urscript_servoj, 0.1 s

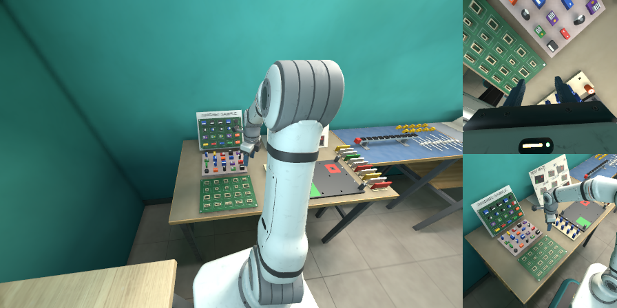R joints 14 15 114 0 51 -56, 498 -111 949, -1 0 -100, 66 -75 0, 56. Torso joints 431. Camera 4 126 1470, 71 -21 -67, -29 -96 0
servoj([0.2477, 0.2681, 1.9870, -0.0025, 0.8909, -0.9699])
rq_move(125)
set_torso([0.431])

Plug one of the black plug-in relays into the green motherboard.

servoj([0.2217, 0.4128, 1.9180, 0.0082, 0.8070, -1.3613])
rq_move(185)
